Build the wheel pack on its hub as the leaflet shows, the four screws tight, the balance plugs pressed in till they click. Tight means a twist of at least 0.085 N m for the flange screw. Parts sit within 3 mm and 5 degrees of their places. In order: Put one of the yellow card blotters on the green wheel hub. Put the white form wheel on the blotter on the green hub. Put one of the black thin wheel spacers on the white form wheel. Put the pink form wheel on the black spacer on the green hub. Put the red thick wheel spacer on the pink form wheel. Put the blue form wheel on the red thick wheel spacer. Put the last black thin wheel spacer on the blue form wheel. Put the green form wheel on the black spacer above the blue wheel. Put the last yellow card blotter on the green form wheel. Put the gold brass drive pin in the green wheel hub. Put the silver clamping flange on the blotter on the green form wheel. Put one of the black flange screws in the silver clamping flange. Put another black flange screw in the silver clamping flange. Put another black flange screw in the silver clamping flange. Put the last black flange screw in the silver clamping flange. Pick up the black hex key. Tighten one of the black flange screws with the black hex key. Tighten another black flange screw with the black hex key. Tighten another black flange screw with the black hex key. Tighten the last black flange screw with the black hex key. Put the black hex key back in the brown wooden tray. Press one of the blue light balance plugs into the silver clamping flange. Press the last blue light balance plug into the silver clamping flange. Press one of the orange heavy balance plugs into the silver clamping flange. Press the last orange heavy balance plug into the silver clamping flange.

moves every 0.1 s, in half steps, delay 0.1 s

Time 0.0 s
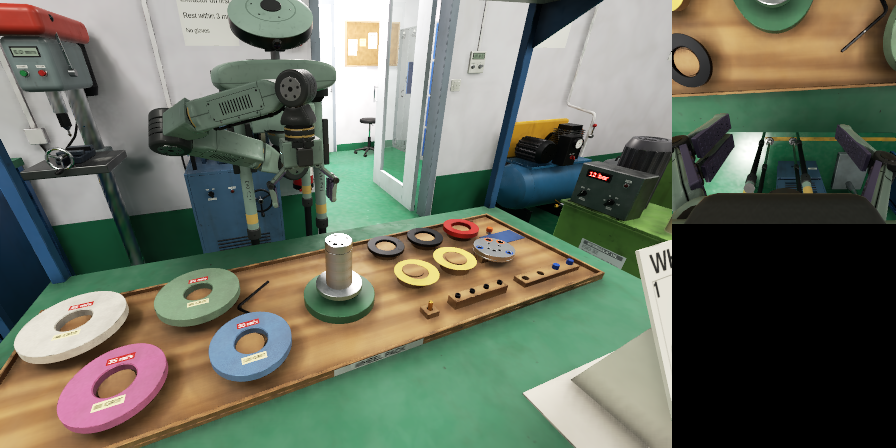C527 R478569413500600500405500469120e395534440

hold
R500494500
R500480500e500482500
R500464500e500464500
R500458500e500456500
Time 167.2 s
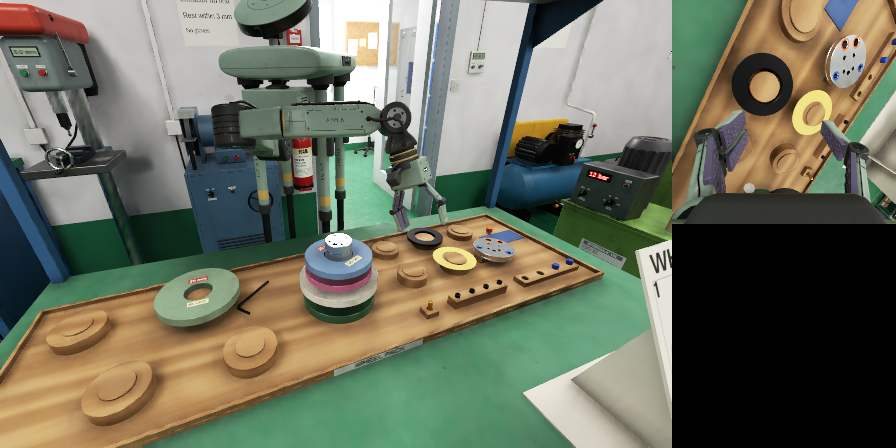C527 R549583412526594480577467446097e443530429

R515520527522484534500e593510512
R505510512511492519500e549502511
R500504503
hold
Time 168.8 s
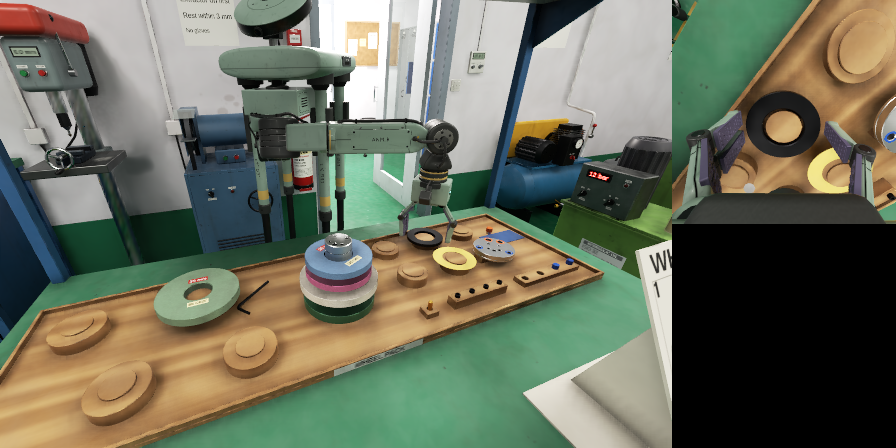C527 R553595419500600500589500455096e464536430

hold
hold
hold
hold
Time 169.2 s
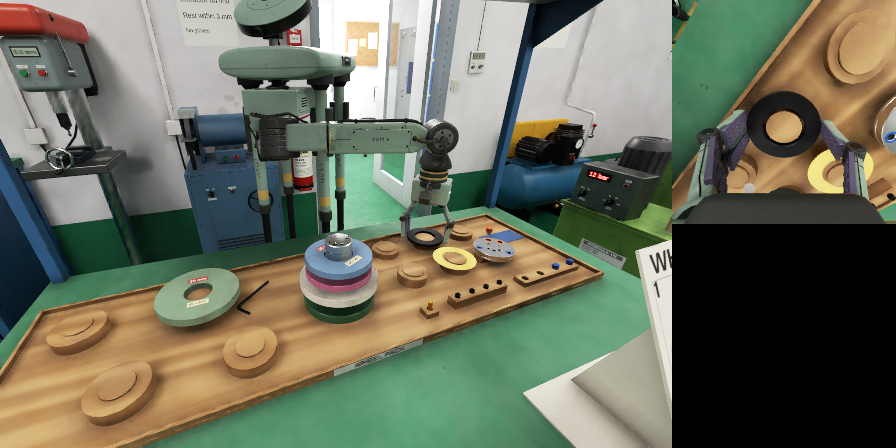C527 R553595419500600500589500455089e464536430

hold
R500496500
R497488500
R492476494
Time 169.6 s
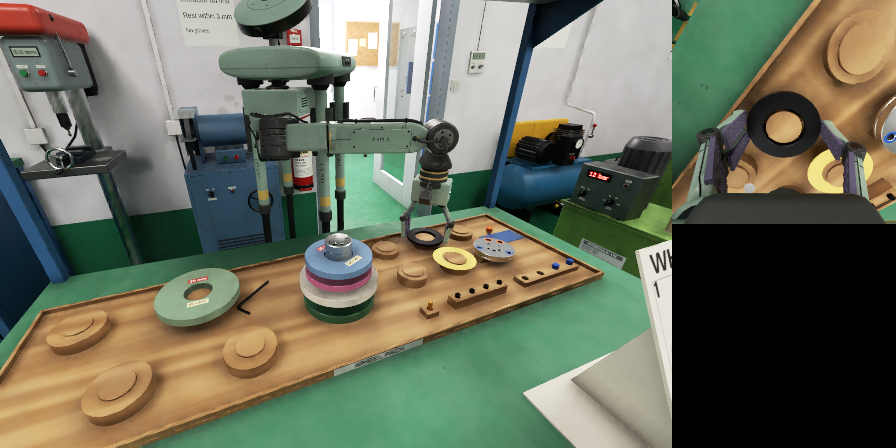C527 R553595419500600500589500455089e464536430

R484464485e484478503
R467454468e472474501
R451450452500500500500e459478498
R435450440e448480498
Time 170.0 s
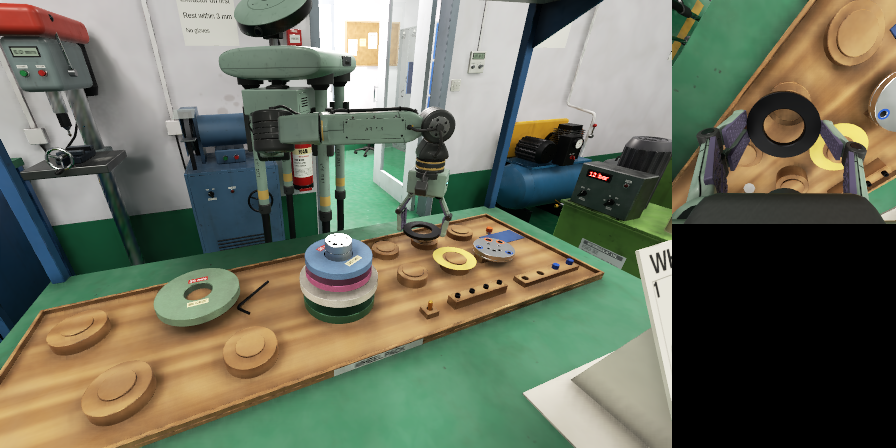C527 R550588416500600499589500455089e461532430

R427452434e443482499
R424450431e448482500
R428452435e457482503
R428450432e461482504
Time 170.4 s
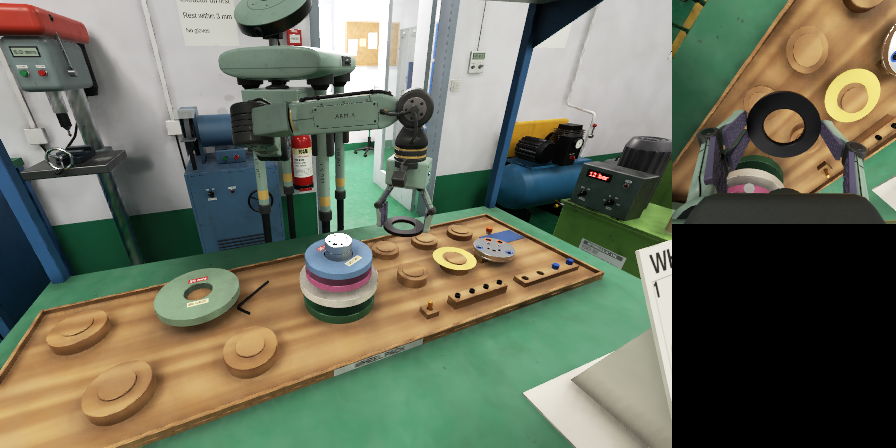C527 R533577400500600500589500455089e449529430

R429448430e467484505
R427452431e473486505
R426454432e476488505
R422458428e478488505
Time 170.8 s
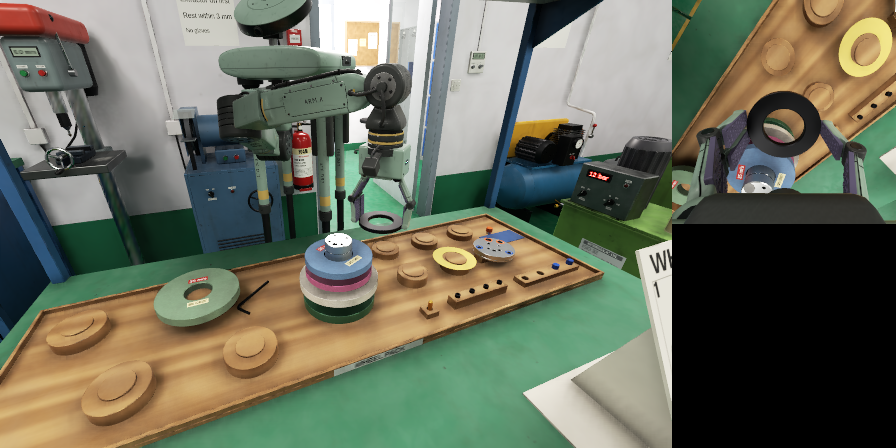C527 R517567386500600500589500455089e442525431

R423470429e484492503
R430482434500500500500e489498502
R442490445e494502500
R464498465
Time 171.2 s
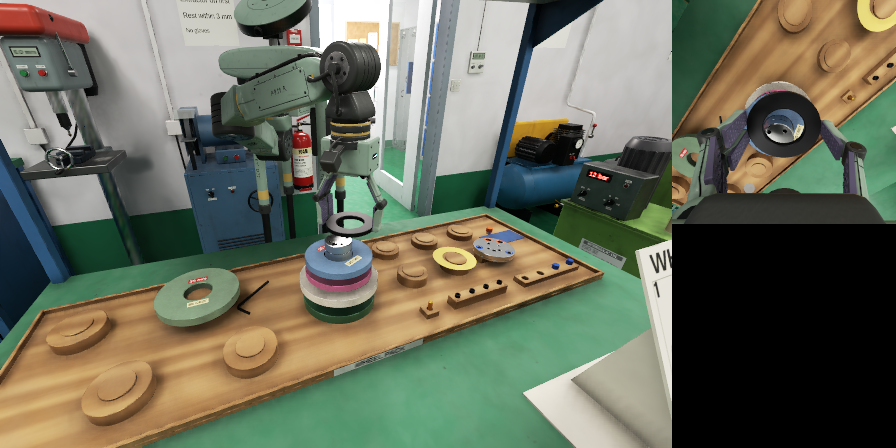C527 R501561371501600501589500455089e438524431

R481502482
R495504494
R499502498
hold
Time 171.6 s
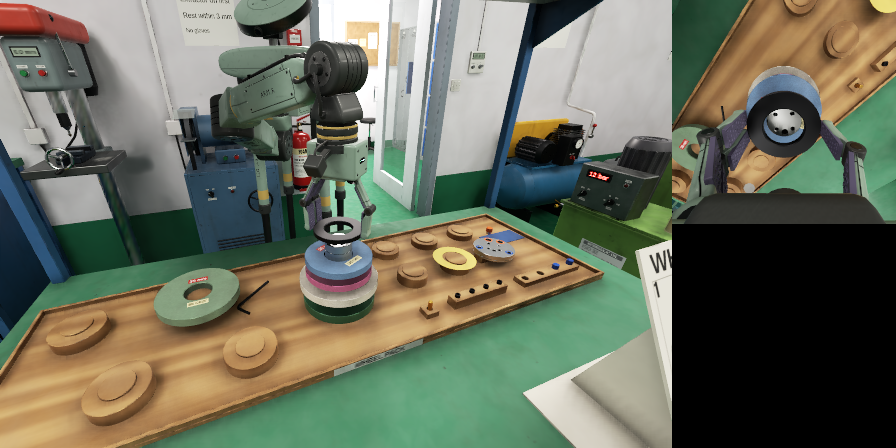C527 R498561367500600500589500455089e438525431

hold
R501502502493500504500
R501506504485500507500
R501508504479500510500
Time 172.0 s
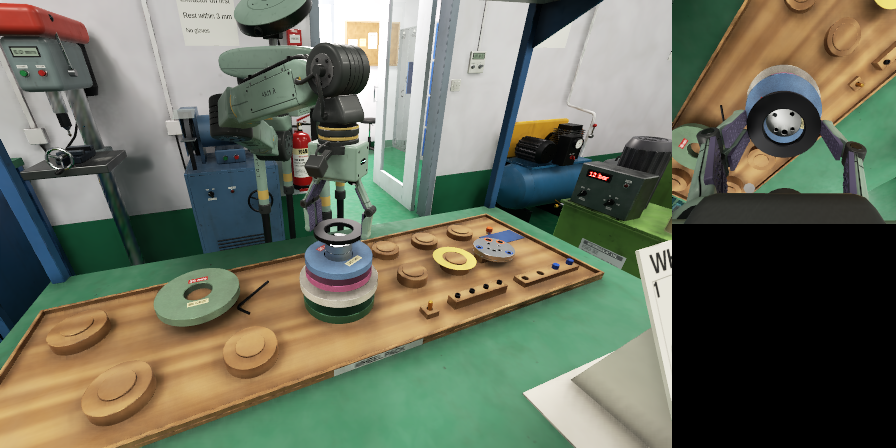C527 R498562368498600497589500455089e437525431

R500508503482500507500
R501508502491500505500
R500508500497500503500
R502508499
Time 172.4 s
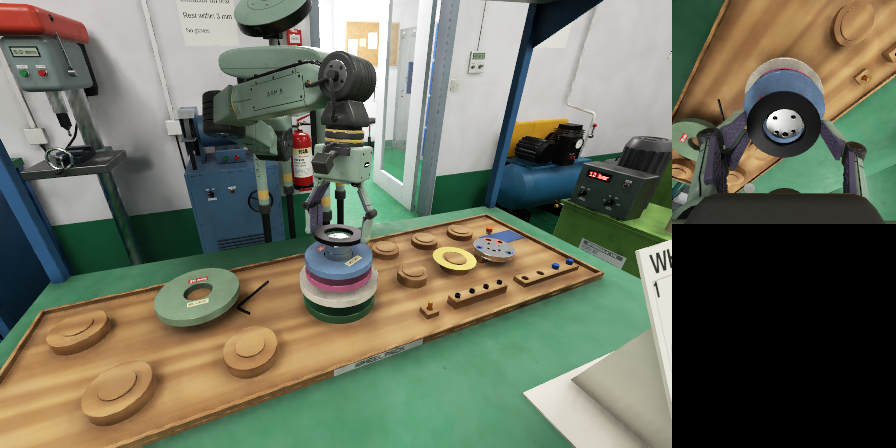C527 R498564368493599487589500455089e433523432

R500504500
R499502498
R499500496
R498500494
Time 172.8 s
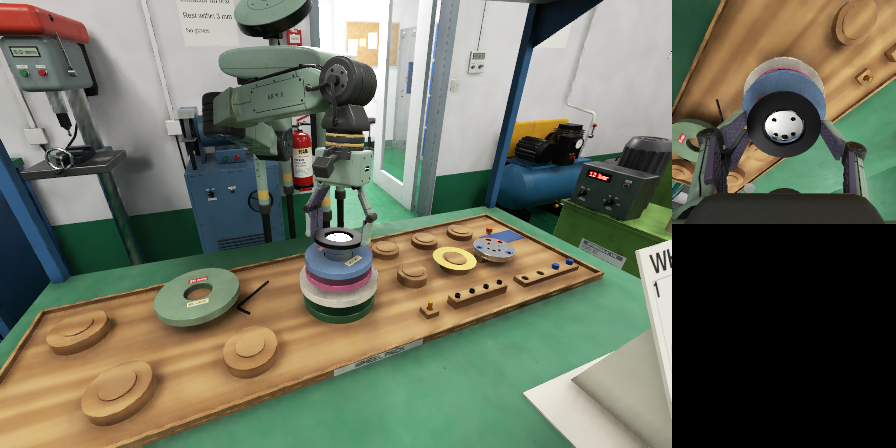C527 R498566368493599486589500455089e433524432

R497500497502500499500
R496500495507500496500
R498502494515500493500e510506499
R498504494516500491500
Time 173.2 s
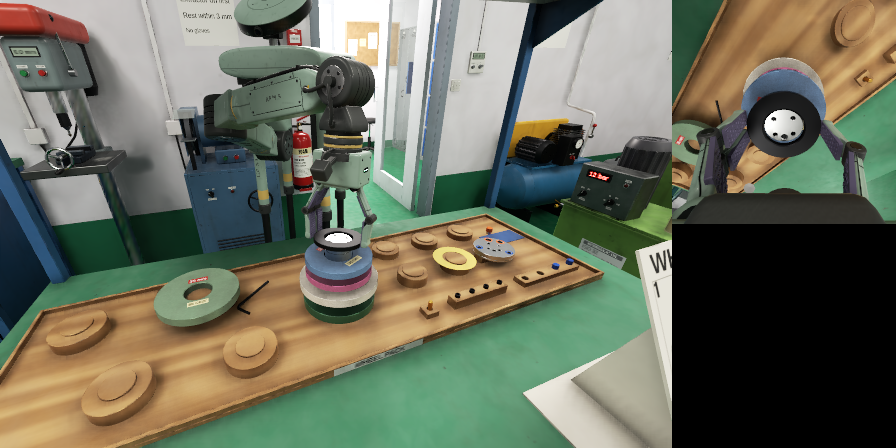C527 R498566367496600491589500455089e434525431

R498506494515500493500
R499508496509500495500
R499510498
hold
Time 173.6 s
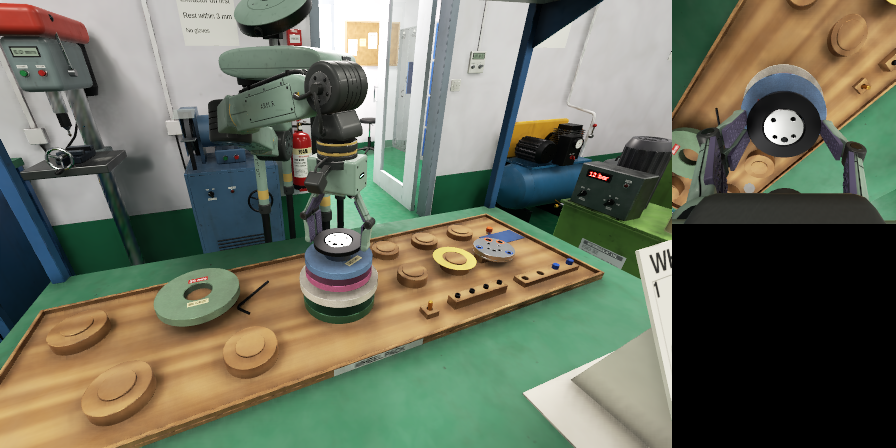C527 R497567367500600501589500455089e437527430

R500502500
hold
hold
R499502498
R500508497
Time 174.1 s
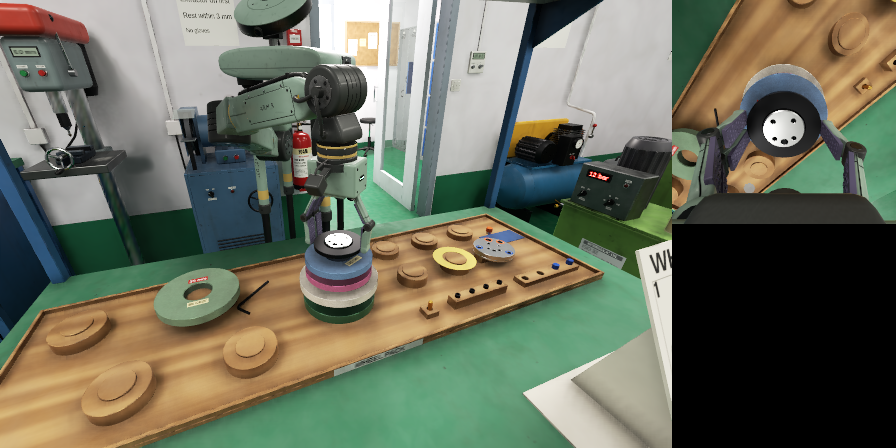C527 R497568367500600500589500455089e436528430

R500516497
R500520497
R500518497
R500512497
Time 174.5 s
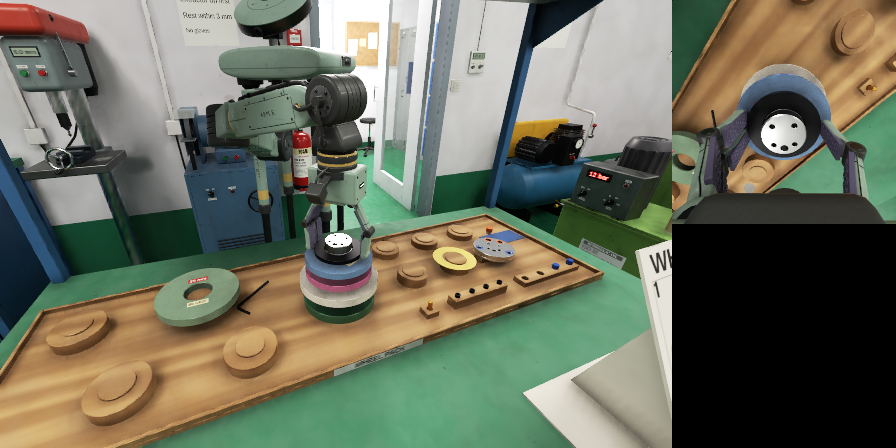C527 R497572367500600500589500455089e435529430

hold
hold
hold
R500500500500500500500
hold
hold
hold
R500498500
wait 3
R500500500500500500515
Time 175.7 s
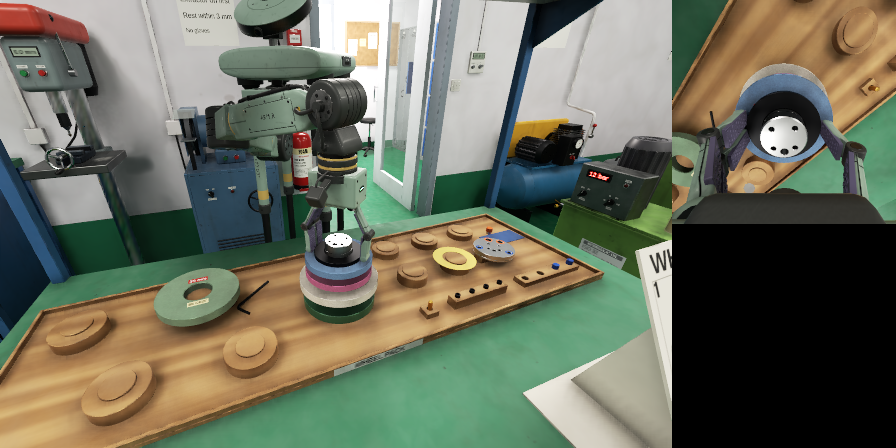C527 R497573367500600500589500455089e435530429

hold
hold
hold
R500498500
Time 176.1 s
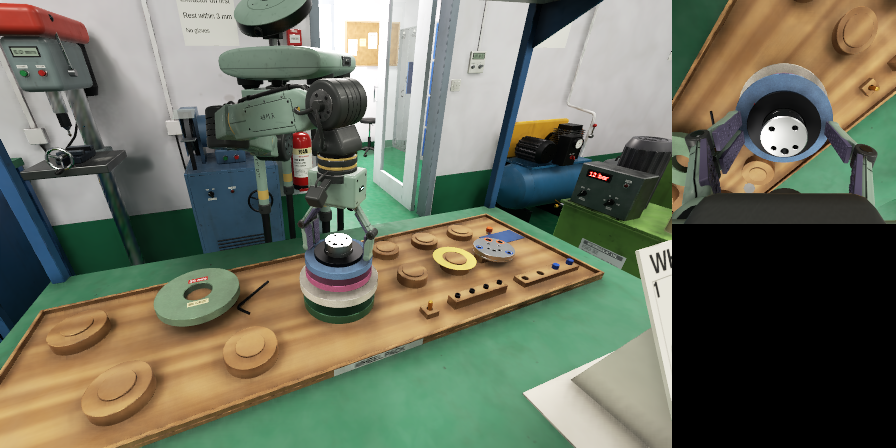C527 R497573367500600500589500455104e435530429

R500488500
R499472498
R490456501
R473448502500502500460
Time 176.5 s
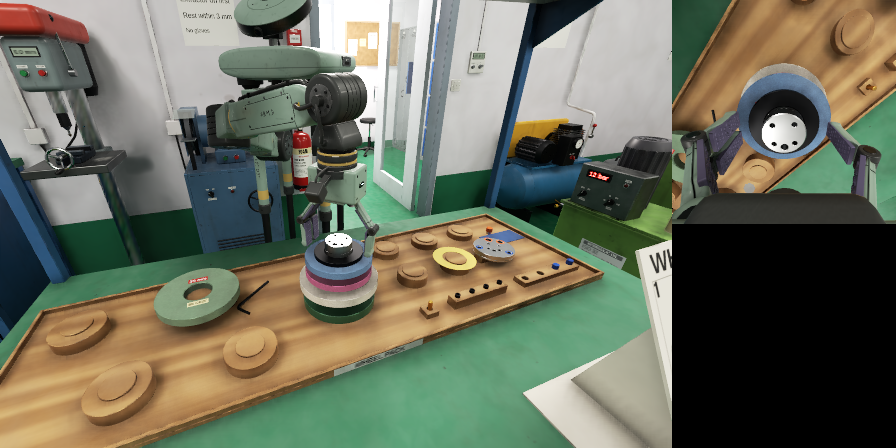C527 R497570367500600500589500455104e436529430

R443456501
R418476500500500500500e436482515
R395500498e415492518
R385518499e408502522
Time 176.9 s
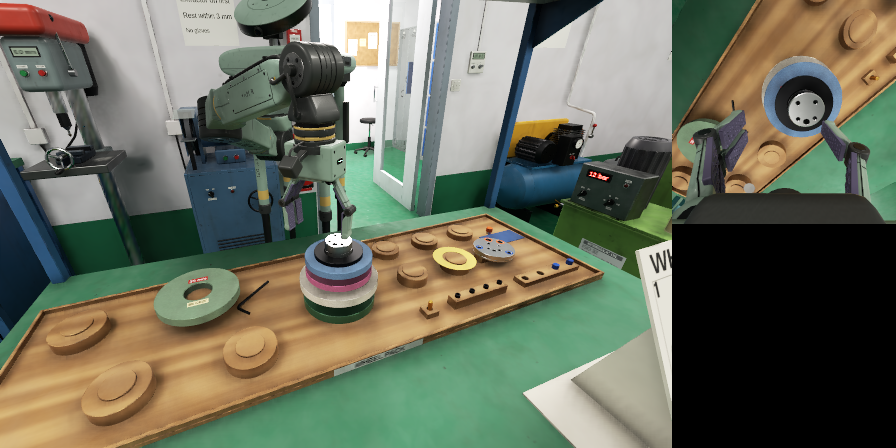C527 R486561367500600500589500455089e428525432

R378534500
R379542501
R379546501e413522530
R378546500e420524532
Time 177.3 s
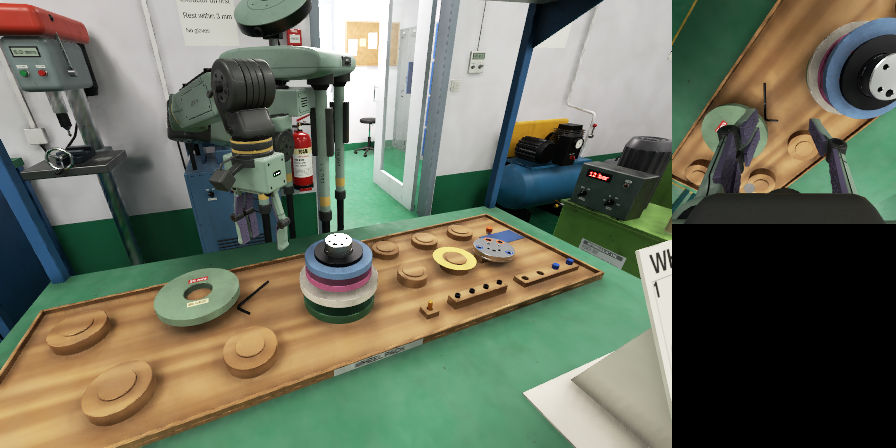C527 R461567367500600500589499455064e408528437

R382544501e428524533
R386544503e432524538
R392542503e442522534
R399538503e451524529
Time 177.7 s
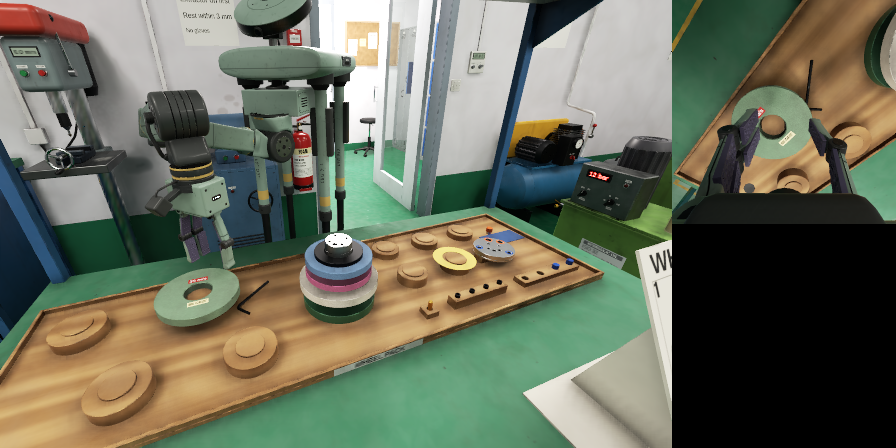C527 R436577368501600500589500455064e391533445

R429526500e469514522
R459516498
R482506500
hold
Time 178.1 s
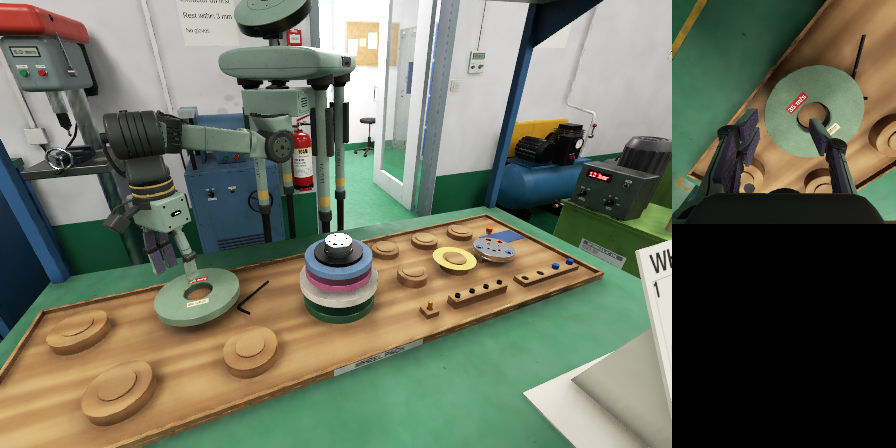C527 R420583368501600500589500455064e384536450

R500500500
hold
R500502500
R502510499
R503520500
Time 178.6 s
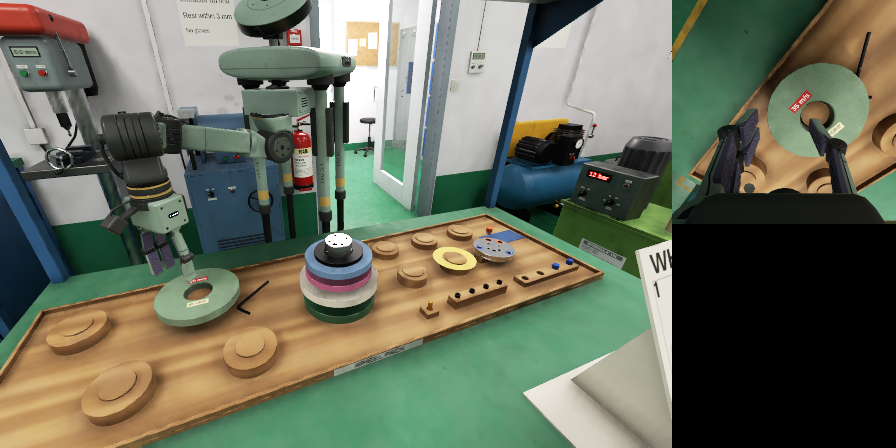C527 R419583368500600500589500455064e384536450

R503528500
R502530499
R502524499
R500514500500500500460
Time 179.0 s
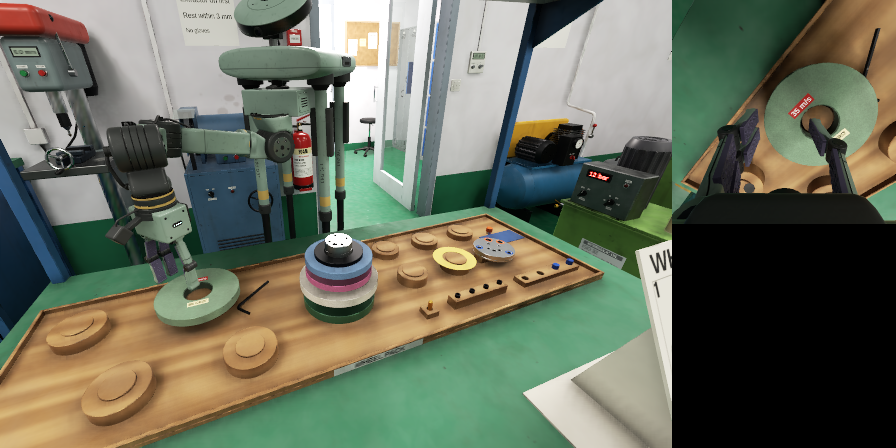C527 R420589368500600500589500455064e383539450

R500504500498500501460
R500502500500500500460
R500500500500500500460
R500500500500500500460
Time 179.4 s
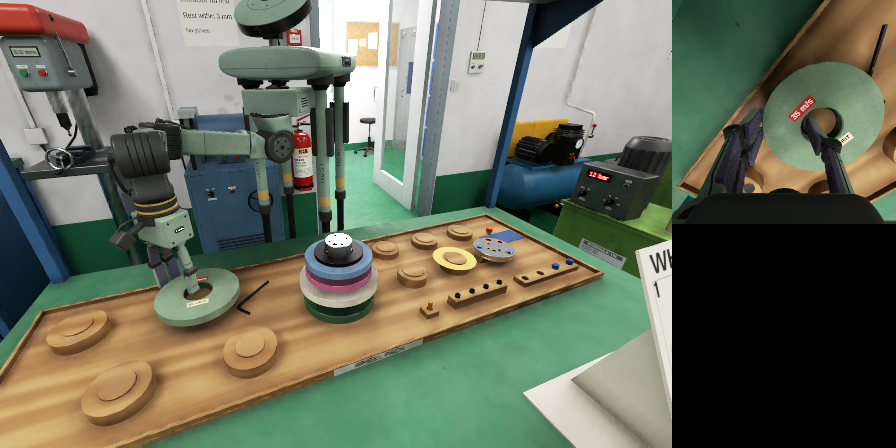C527 R420590368500600500589500455053e383540450

R502500499500500500490
R503500500500500500490
R503500500500498500490
hold
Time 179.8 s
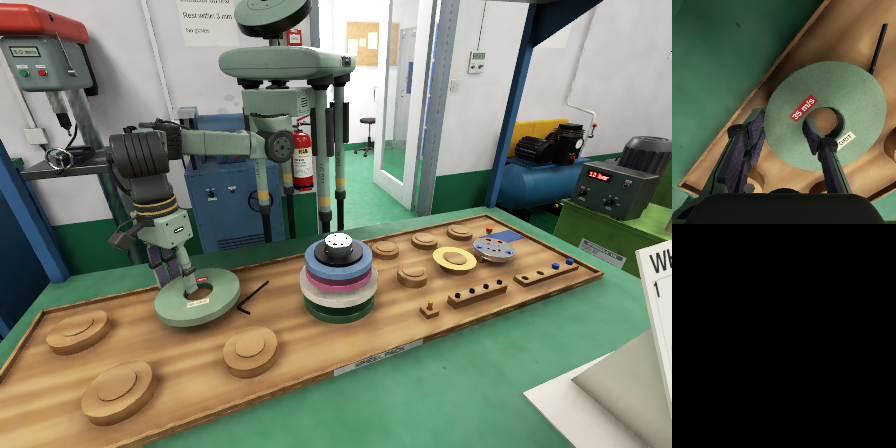C527 R420590368500600500589500454050e383540450

hold
hold
R500500500500500500500
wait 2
R501490502
R501478502e503482503
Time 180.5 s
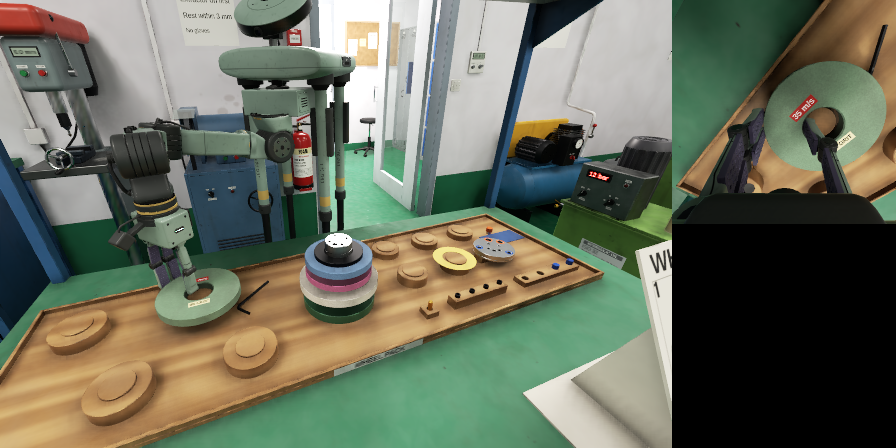C527 R420590368500600500589500455050e383540450

R501468502
R500466500
R500476500
hold
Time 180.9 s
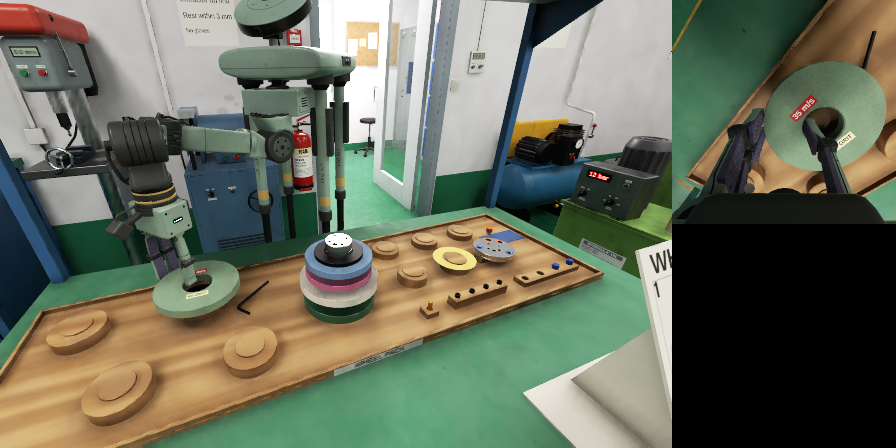C527 R420585368499600500589501455050e384537450

hold
hold
R511488501499498498500
R523478502497496497500
R542462503499490498500
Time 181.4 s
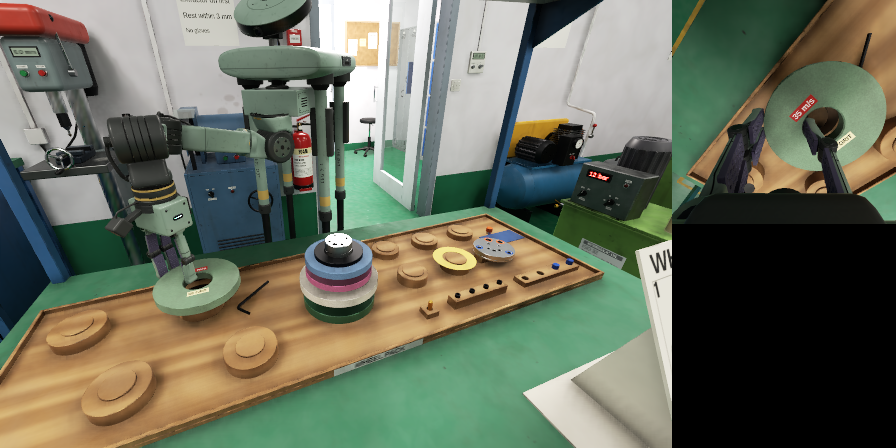C527 R421584368499600500590501456050e384537449

R558448506500486497500
R576436508500484497500e538466480
R583432510499484498500e544460481
R587426509499482498500e551460480
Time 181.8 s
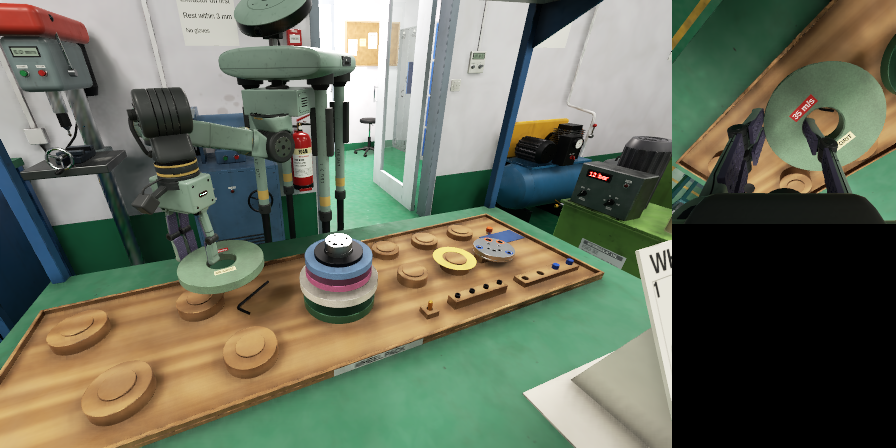C527 R434573369500600501594501465050e390532446

R584428509499482498500
R569442506499486498500
R555456505499488498500
R534474502500492497500
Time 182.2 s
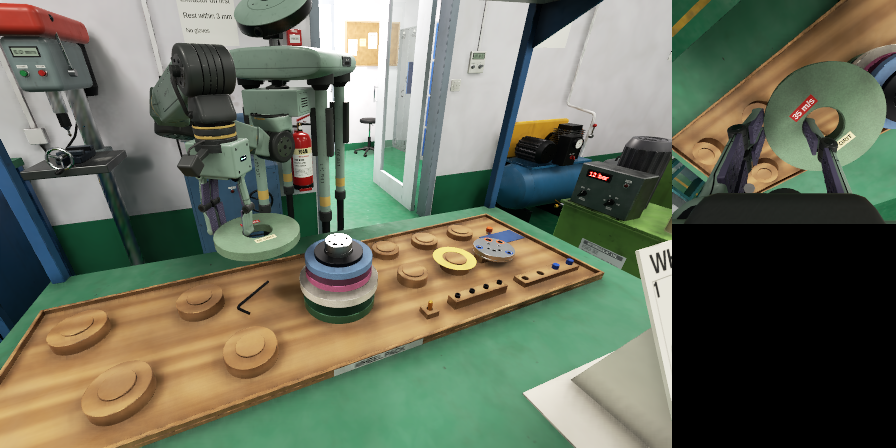C527 R451560371499600500597501477050e400525442

R515490503500496497500
hold
R501498502
hold
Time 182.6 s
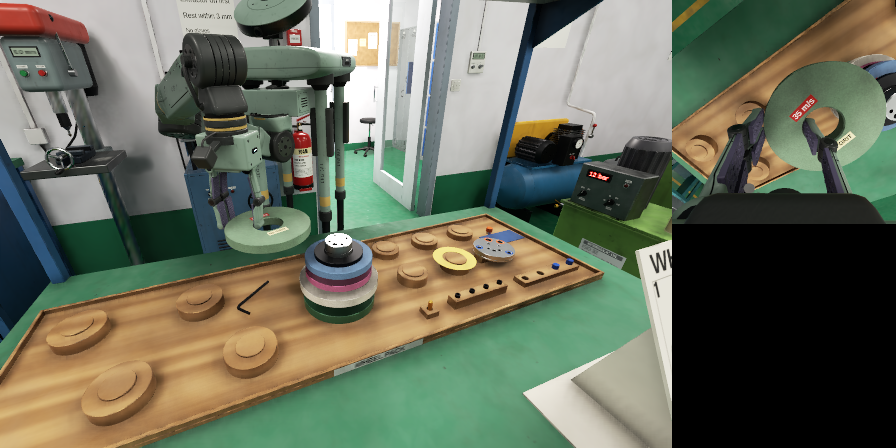C527 R454558371500600500598500479050e403524441

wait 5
R500496503
hold
hold
hold
R518496500496500498500
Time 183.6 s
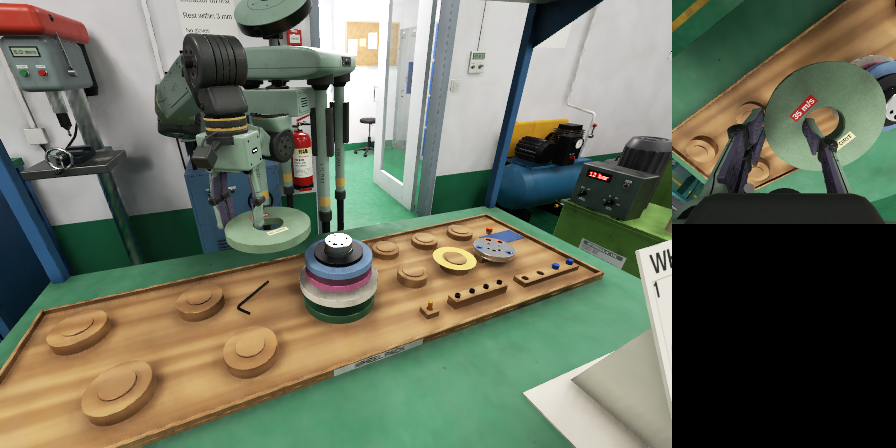C527 R454558371500600500598500479050e403524441

R537498500494500500500e513492497
R554500501493498501500e523490493
R562500502490500501500e526492491
R568500502489500499500e528494489
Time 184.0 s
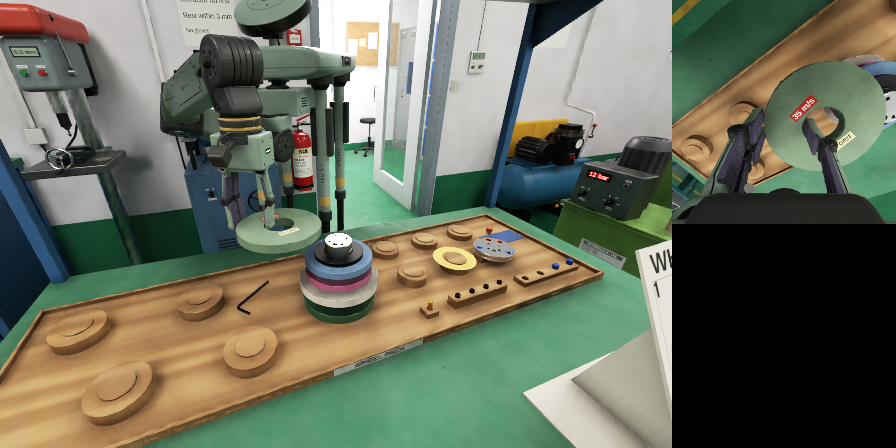C527 R461559371499600497598501480050e406523440

R571498502489500499500e531494489
R566498503489500499500e532492488
R565500502489498499500e532496488
R554500501492498499500e529496491
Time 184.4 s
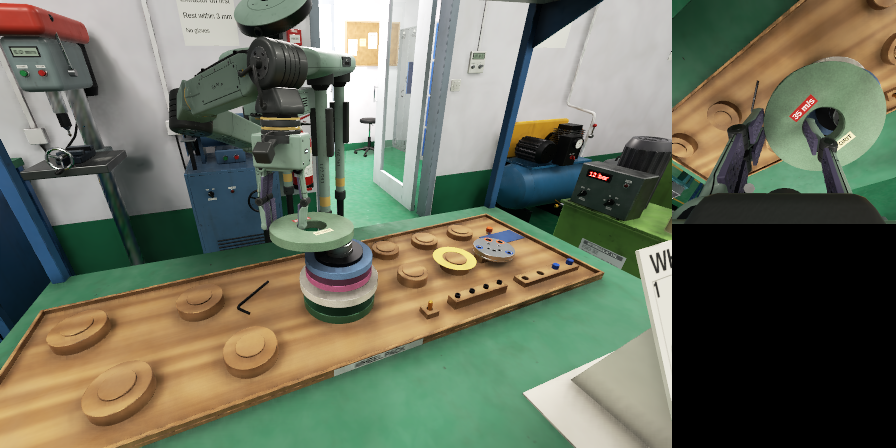C527 R475560371497599489598501479050e413522438

R543500500493500498500e525496492
R526502499
R510506502
R500506500
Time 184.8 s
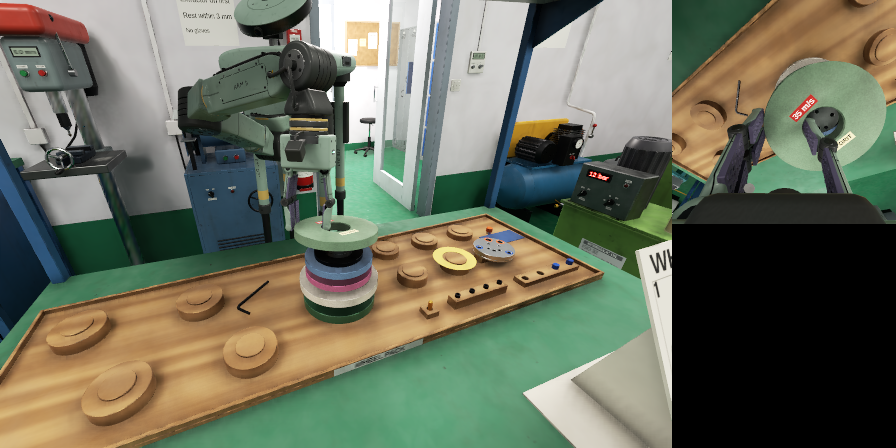C527 R484560371497599484598500479050e418522436

R497502500499500498500
R499500498
R499498498
R499498496
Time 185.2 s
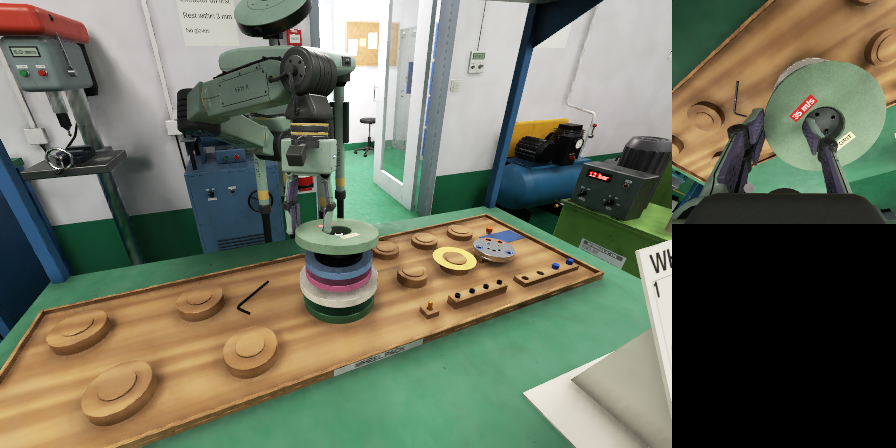C527 R485562371497599484598500480050e417522436

R498498494502500499500
R498500494507502499500
R498502494514502498500
R498504494519502497500
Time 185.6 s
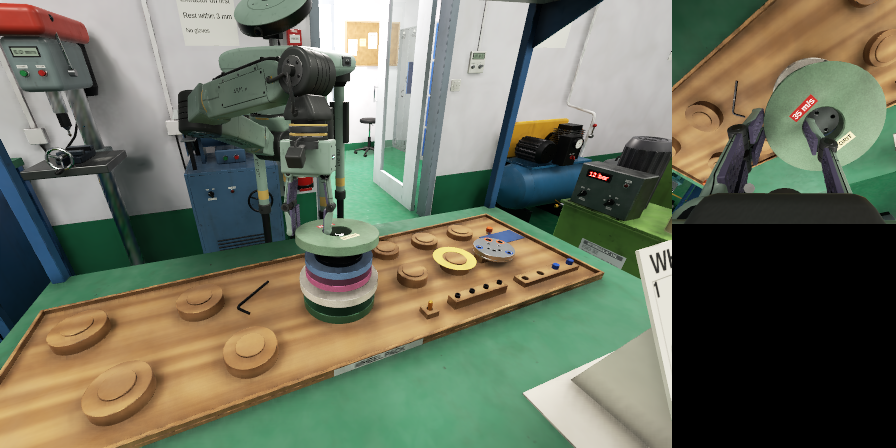C527 R485562370498599487598499480050e419523435

R498506494519502497500
R497506497511502498500
R498506501
hold
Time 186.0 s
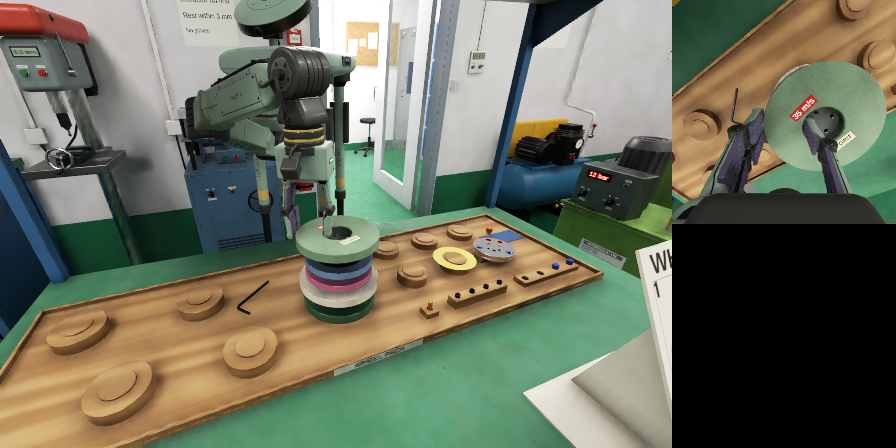C527 R485563369501600499598498480050e423526433

hold
R498502501
R500502500
hold
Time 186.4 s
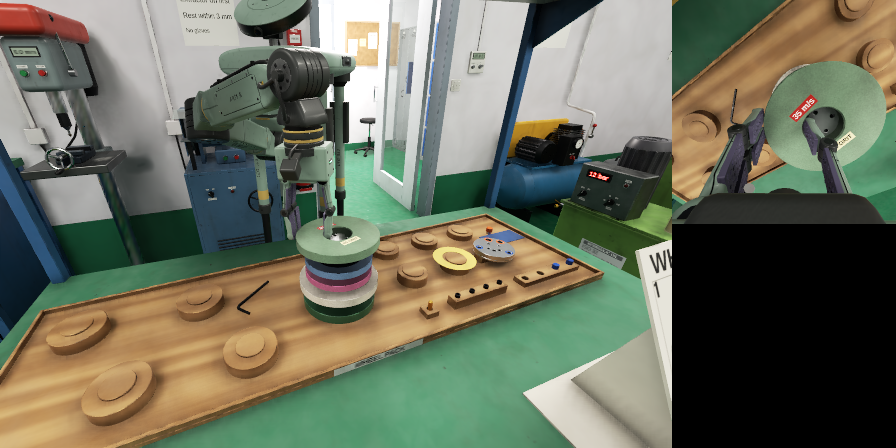C527 R485563370502600499598498479050e423526433

hold
hold
R499500498
R500498497
hold
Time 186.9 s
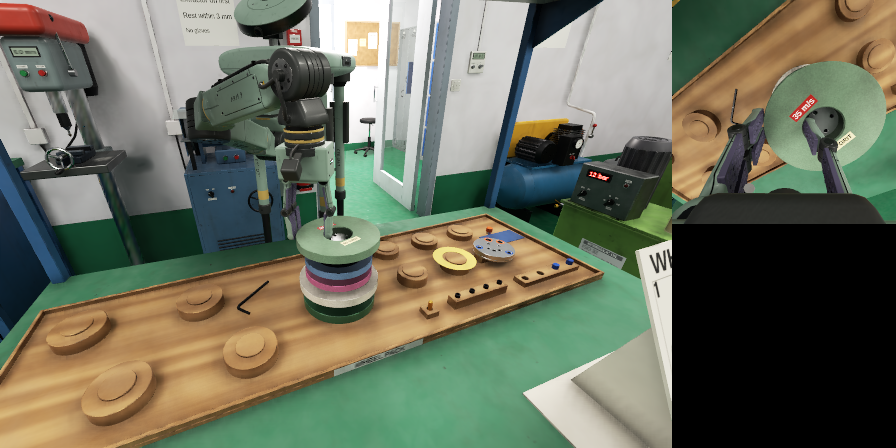C527 R485563369501600499598499479050e423526433

hold
R502496499
R502498499
R500500500499500498500
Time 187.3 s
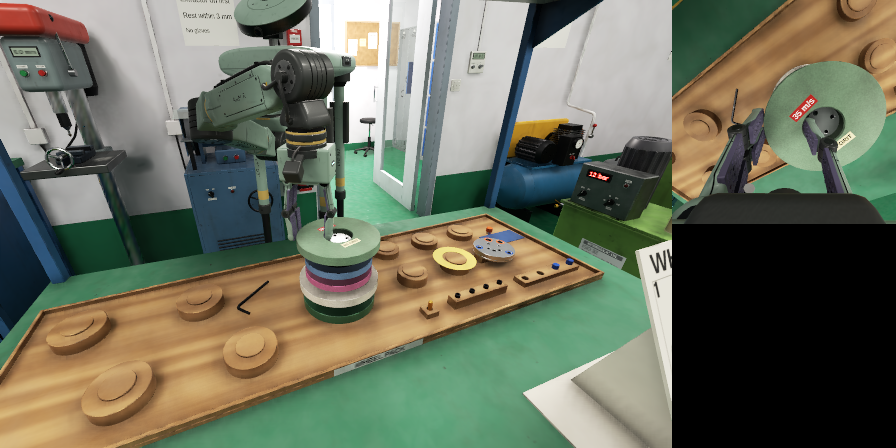C527 R485564369500600500598500480050e425526432

R500502500
hold
hold
R500502500500500500515
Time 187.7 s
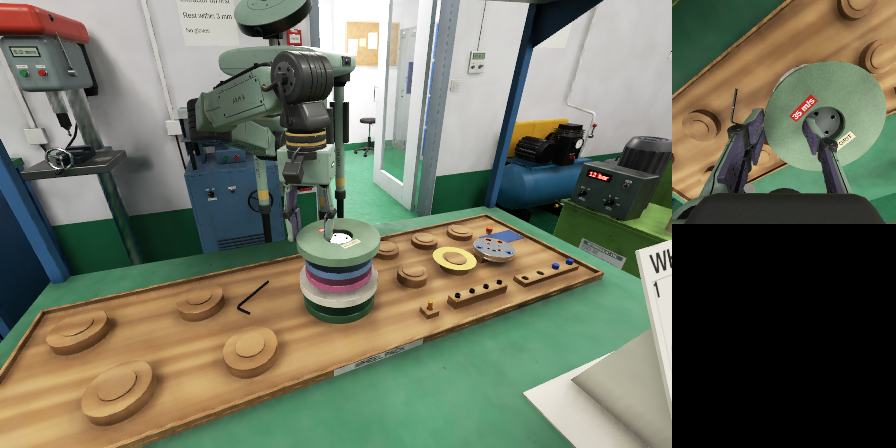C527 R485564369500600499598500480050e424527432

R500502500500500500510
hold
hold
R500498500
